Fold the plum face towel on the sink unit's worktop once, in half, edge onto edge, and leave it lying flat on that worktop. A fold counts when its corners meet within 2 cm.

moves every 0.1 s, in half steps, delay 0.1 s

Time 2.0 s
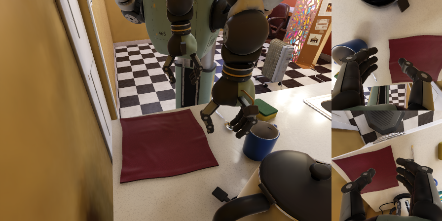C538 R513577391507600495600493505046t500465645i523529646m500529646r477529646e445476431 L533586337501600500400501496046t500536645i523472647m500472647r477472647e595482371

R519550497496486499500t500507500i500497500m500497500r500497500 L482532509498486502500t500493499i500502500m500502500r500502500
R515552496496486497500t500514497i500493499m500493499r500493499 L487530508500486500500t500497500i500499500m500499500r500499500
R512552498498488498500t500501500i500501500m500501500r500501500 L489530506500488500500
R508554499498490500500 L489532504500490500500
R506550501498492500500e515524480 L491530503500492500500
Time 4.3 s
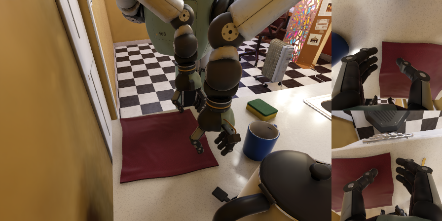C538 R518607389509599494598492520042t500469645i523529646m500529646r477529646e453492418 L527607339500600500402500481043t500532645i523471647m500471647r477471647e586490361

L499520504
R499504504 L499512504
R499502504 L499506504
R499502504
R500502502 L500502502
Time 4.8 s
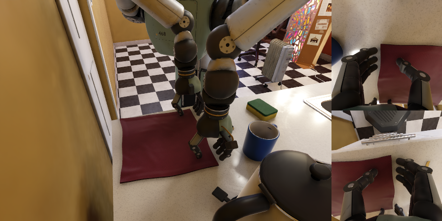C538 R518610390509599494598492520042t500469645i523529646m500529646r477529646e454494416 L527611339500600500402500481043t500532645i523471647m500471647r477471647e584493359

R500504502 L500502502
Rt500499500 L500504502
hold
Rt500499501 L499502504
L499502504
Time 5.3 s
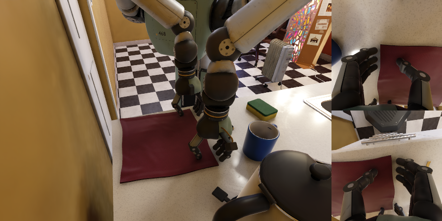C538 R518610390509599494598492520042t500469644i523529646m500529646r477529646e454495416 L527612338500600500402500481043t500532645i523471647m500471647r477471647e584493358

Rt500499501
hold
hold
Rt500498500
L500500502
Rt500498501 L500502502
hold
hold
R500504502
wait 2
R498504502t500502500i500498500m500498500r500498500 L498502502t500498500i500502500m500502500r500502500
R496502501t500505500i500495500m500495500r500495500 L496502501t500495500i500505500m500505500r500505500
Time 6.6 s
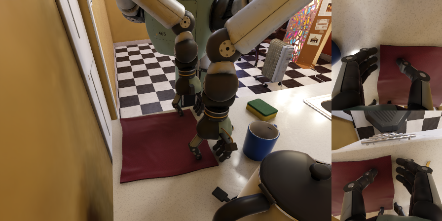C538 R518610390509599494598493520043t500469645i523529646m500529646r477529646e455495416 L527613339500600499402500481043t500531645i523471647m500471647r477471647e584494358

R494502501t500505500 L496500501i500505500m500505500r500505500
R494502501t500505500i500495500m500495500r500495500 L494500501t500495500i500505500m500505500r500505500
R493502503t500505500i500496500m500496500r500496500 L494502501500500500500t500495500i500505500m500505500r500505500
R493502503t500505500i500496500m500496500r500496500 L494502501t500495500i500505500m500505500r500505500
R494502501t500505500i500496500m500496500r500496500 L496502501t500496500i500505500m500505500r500505500
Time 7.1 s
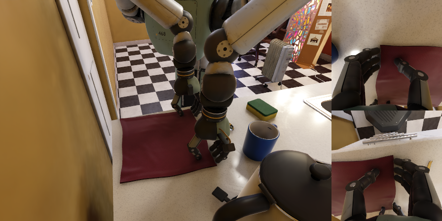C538 R517610389509599494598492520031t500474645i523523646m500523646r477523646e453495416 L525613338500600500402499481031t500526645i523477647m500477647r477477647e583494358

R494502501t500505500i500496500m500496500r500496500 L496502501t500496500i500505500m500505500r500505500
R493504503t500505500i500496500m500496500r500496500 L494502501t500496501i500505500m500505500r500505500
R493504503t500504500i500496500m500496500r500496500 L494502501t500496501i500505500m500505500r500505500
R494502501t500504500i500496500m500496500r500496500 L494502501t500496501i500505500m500505500r500505500
R494502501t500504500i500496500m500496500r500496500 L496502501t500496500i500505500m500506500r500506500
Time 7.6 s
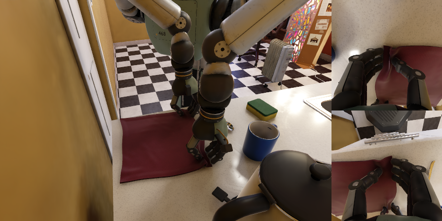C538 R515610389509599493598492520019t500481644i523518646m500518646r477518646e452495416 L524613338499600500402499481018t500520645i523484647m500484647r477484647e581494357

R493504503i500496500m500495500r500496500 L496502501t500495500i500506500m500506500r500506500
R493504503t500503501i500495500m500495500r500496500 L494504501i500506500m500506500r500506500
R493502503t500503501m500495500r500496500 L494504501t500496501i500506500m500506500r500506500
R493502503t500503501i500495500m500495500r500496500 L496502501t500496500i500506499m500506499r500506499
R493504503t500503501i500495500m500495500r500496500 L496502501t500496500i500506499m500507499r500507499
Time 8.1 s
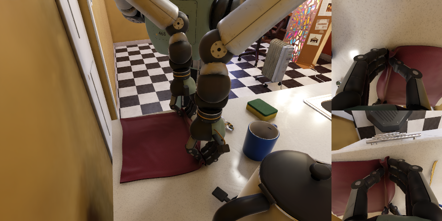C538 R514611389509599493598492520007t500487644i523512646m500512647r477512646e451495416 L522613338499600500402499481005t500514644i523492647m500491648r477491647e580494357

Rt500504501i500495500m500495500r500495500 Lt500495500i500506500m500508499r500507499
Rt500504500i500495500m500494499r500495500 L498504502t500501500m500505499
Rt500505500i500495500m500498499r500495500 Lt500495498i500502499m500506497r500503498
Rt500500499i500495500r500495500 L498504502t500490496i500504497m500509496r500506497
R499504504i500495500r500495500 L498502502t500486495i500505497m500511496r500507497
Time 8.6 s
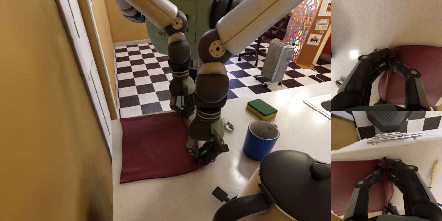C538 R513610388509599493598492520003t500490645i523505647m500510648r477506647e450495417 L522613338500600500402499481002t500513645i523498647m500493648r477497647e579493357

Rt500503499i500499499m500496499r500499499 L500502502t500487495m500511496
Rt500508497i500498498m500494498r500497498
Rt500513495i500496497m500492497r500495497
Rt500513495i500495498m500491497
R499502504
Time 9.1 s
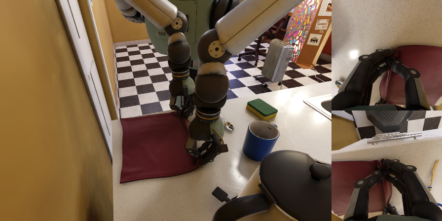C538 R513610388509599493598492520002t500491645i523501645m500510647r477503646e450495417 L521613338499600500402499481001t500511645i523502644m500492648r477499646e579493357

hold
R497498504 L500498502
R495488503 L496488501500500500500e504504499
R488474502502500500500t500512494 L488472500499500504500e514504500
R478456501504500501500 L480454499499500506500e520500503
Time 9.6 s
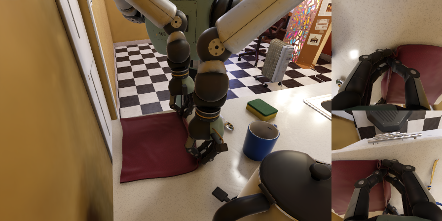C538 R512609388509599494598492520002t500491645i523499645m500511648r477501645e449494417 L521611338499600500402499481001t500510645i523502644m500492648r477500646e580494357

R474446500 L476446498499500508500
R474452500504500503500 L476450498499500508500
R478466501 L480462499
R490484500 L490482498500500502500
hold
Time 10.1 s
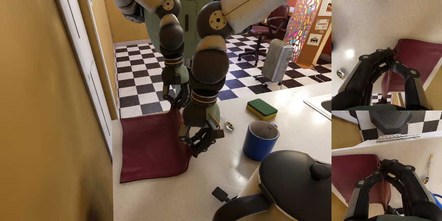C538 R506598388508600496598493520002t500491645i523499645m500511648r477501645e444487422 L515600337493600499402493481001t500510645i523503644m500492648r477501646e583491359

R500500502
hold
R493492503 L494492501500500502500
R482478501504500501500 L482476499501500506500
R464464498506500503500 L468462497500500510500
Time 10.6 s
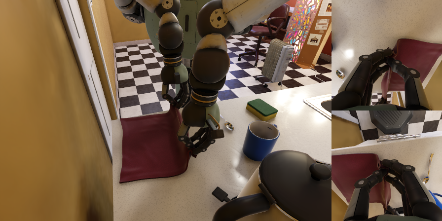C538 R505597387508600497598493520002t500491645i523499645m500511648r477501645e443487423 L514599336492600500402492481001t500510645i523503644m500492648r477501646e584491359

R448458496508502503500 L455456493500500514500
R436462492510502504500 L443458491499500518500
R429474491510500504500e480482523 L435470488499500520500
R427490491511500506500e486490514 L431488487501500522500
R426510492511500506500e486504502 L431508485501500522500
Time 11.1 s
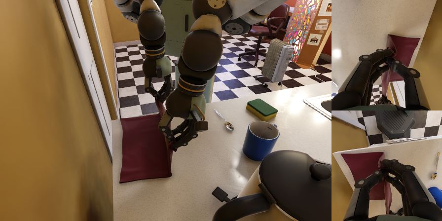C538 R489588385505600504598494519002t500491645i523499645m500511648r477501645e437481429 L500590334477597500404477481001t500511645i523503644m500492648r477500646e583490360

R432530493509500506500 L437526486499500520500
R438546494510500504500 L443542487499498518500
R448552496508500503500 L453548489499498516500
R460552500506500503500 L463548492500500514500
R471546504504500503500 L475542494498500510500e489540480
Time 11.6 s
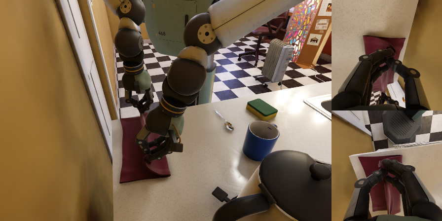C538 R473598382502599513598496518002t500491645i523499645m500511648r477501645e433486427 L484600331462592501409463481001t500511645i523503644m500492648r477500646e578498354

R481538505504500503500 L483534495499498508500
R487530506 L488528496499498506500
R491524505502500502500 L492520497
R493516505 L494512497
R497508508 L498502498498500502500
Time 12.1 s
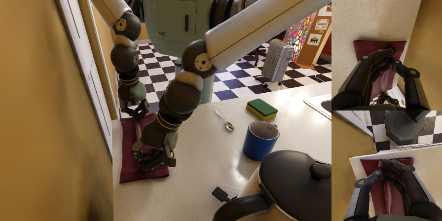C538 R469606381500599515598497518002t500491645i523499645m500511648r477501645e432491424 L480608330457590502411458481001t500511645i523503644m500492648r477499646e576505351

hold
L502498498
hold
hold
R495500505
R491496505
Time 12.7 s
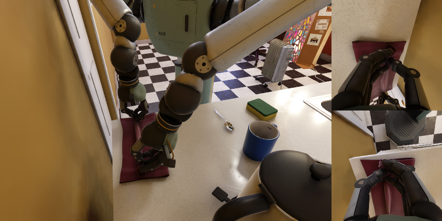C538 R468607382500599515598497518002t500491645i523499645m500511648r477501645e432492424 L480608330456590501411457481001t500511645i523503644m500492648r477499646e576505351

R491500507
R493504507
R495506507
hold
R499502506
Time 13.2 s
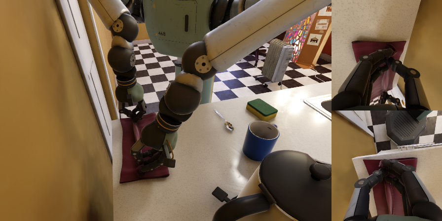C538 R467607381500599515598497519002t500491645i523499645m500511648r477501645e431492424 L479608330456590501412457481001t500511645i523503644m500492648r477499646e576505351

hold
Lr500504498
R497502508t500504497i500507501m500497498r500505501 L498498498t500495496i500493501m500503497r500496499
R495502507t500490499i500514501m500509499r500515501 L496498497t500509500i500481503m500489499r500483501
R493502505t500480500i500528502m500517499r500519501 L494498497t500518500i500477502m500485498r500478500
R493500503t500478501m500517500r500524501 L494498499t500520500i500476501m500485499
R492498501500500502500t500485501i500517501m500511500r500521501 L491498503498498502500t500514500m500486500r500485500
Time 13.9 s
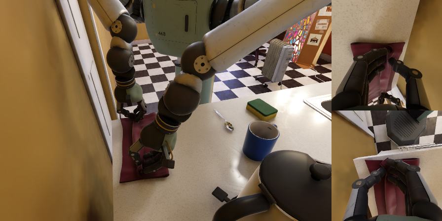C538 R465607381500599515598497518015t500485644i523512646m500518647r477512646e431492424 L479608329456590501412457481014t500517645i523488646m500485647r477486647e575505350

R488498500r500517500e508494499 L488496500495498505500t500507500i500490500
R482496499499500504500r500511500e508494499 L482494497491498509500m500495500
R474494498499500508500 L477492492486498510500
R468496497496500510500r500499500 L472492487484496514500
R462496496496498512500r500494500e502502498 L468492483481496517500
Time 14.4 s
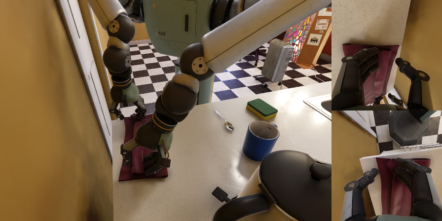C538 R461606381497599515598500518041t500470645i523528647m500529647r477536646e432490425 L475608328452587494414451482040t500530645i523472646m500472647r477472647e575506350

R460496496498498514500r500493500e497510495 L467492477479496519500
R460496494498498514500e499508496 L468490475477496521500
R460494496496500514500e499508496 L468490471476494523500
R462494498496500514500e495510495 L470492471477494521500
R468496499498498512500e501508494 L474492470477494519500e491516493
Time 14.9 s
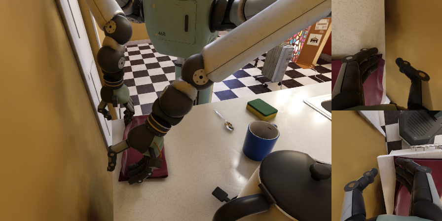C538 R450606379485598512597512519041t500470645i523529647m500529647r477529646e431491425 L465605321437574477426434490041t500530645i523472646m500472646r477471647e576511349

R472494498498498512500e509502495 L480492475481496517500e485504496
R484484499 L488482486488498512500e490494500
R495470503 L498468500e501486504
R507456505 L506454511502500498500e511474510
R517442507501502496500 L514440516507502493500e518464515
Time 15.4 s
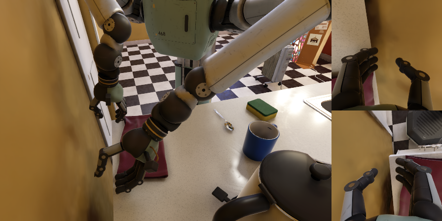C538 R445602378478597511596520520041t500470645i523529647m500529647r477529646e431489425 L461601315430562465435424497041t500530645i523472646m500472646r477471647e575511349

R529434509501502492500 L525432524512502490500
R541432508502500490500 L534430532517502484500
R549438510502500490500 L540434539519504481500
R551442510504502488500 L544438539521506481500
R549454512504502488500 L541450537521504483500
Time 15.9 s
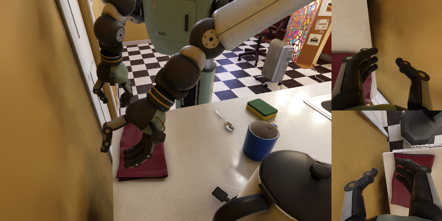C538 R454586379484598512597513520041t500470645i523529647m500529647r477529646e432481431 L469585321436573475427433491041t500530645i523472646m500472646r477471647e582498355

R541466508502502490500 L534462532517504484500
R521482507501500494500 L517480519510502489500
L505494509
hold
R500500502
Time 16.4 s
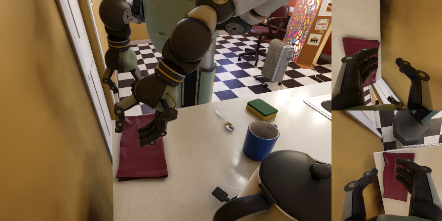C538 R462578381491599513598507519041t500470645i523529647m500529647r477529646e433479433 L476577327444582485420442485041t500530645i523472646m500472646r477471647e586491360

hold
hold
hold
R499500504
hold
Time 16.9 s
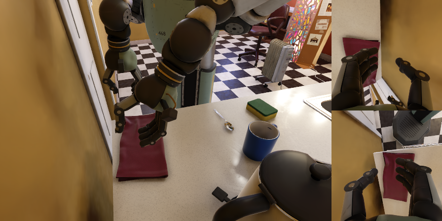C538 R462578381491599514598506519041t500470645i523529647m500529647r477529646e433479433 L476577327444582485420442485041t500530645i523472646m500472646r477471647e586491360

hold
hold
hold
hold
R499498504
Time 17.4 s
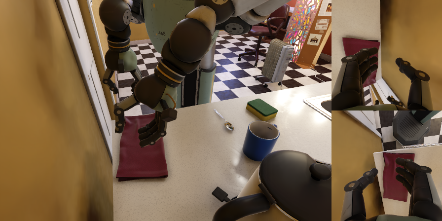C538 R462578381491599514598506519041t500470645i523529647m500529647r477529646e433479433 L476577327444582485420442485041t500530645i523472646m500472646r477471647e586491360

done
